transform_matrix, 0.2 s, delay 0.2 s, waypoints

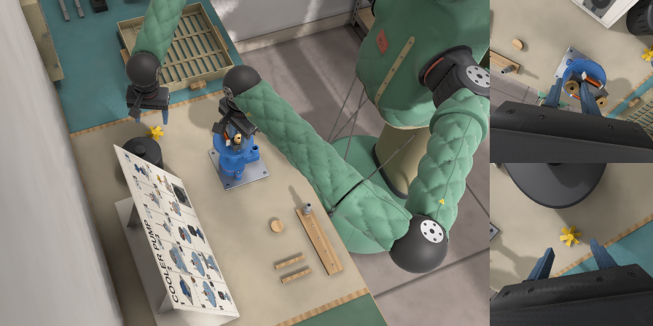R 871 -56 74, 0 0 -100, 92 -38 0, 68. L 687 162 191, 0 0 -100, 35 -94 0, 33. Base. Camera 987 878 1306, -22 -49 -85, -94 34 5
right matrix: 0.384 0.923 0.002 0.871 0.923 -0.384 -0.005 -0.056 -0.004 0.004 -1.000 0.074; gripper: 0.068
left matrix: 0.938 0.347 -0.001 0.687 0.347 -0.938 0.004 0.162 0.001 -0.004 -1.000 0.191; gripper: 0.033
base: 0.000 0.000 0.000

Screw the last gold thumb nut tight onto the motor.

right matrix: 0.388 0.921 -0.001 0.871 0.921 -0.388 -0.008 -0.056 -0.007 0.002 -1.000 0.074
left matrix: 0.319 0.948 -0.001 0.687 0.948 -0.319 0.004 0.161 0.003 -0.002 -1.000 0.191
